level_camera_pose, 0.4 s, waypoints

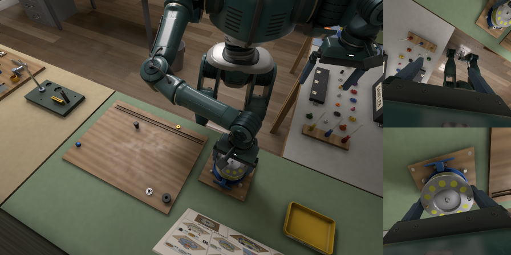R 144 625 303, 0 100 0, -89 0 46, 104. L 390 405 456, 0 100 0, -98 0 19, 110. Base. Camera 681, 2 81 58, 100 -2 0
R536656326500600500411500546104 L597601364500600500402500519110 B500500500

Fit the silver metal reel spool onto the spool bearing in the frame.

R536660326500600500411500546091 L598601364
